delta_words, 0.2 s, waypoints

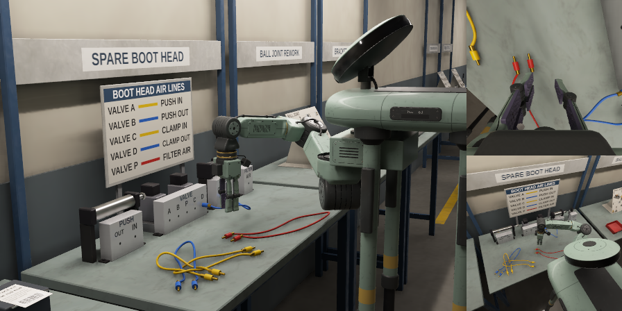R -28 477 1771, -1 100 1, -54 -1 84, 39. Base. Camera 576, 0 18 98, 100 2 0

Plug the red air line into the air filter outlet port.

R right 9 down 24 near 27 ccw 9 tipright 1 B500500500
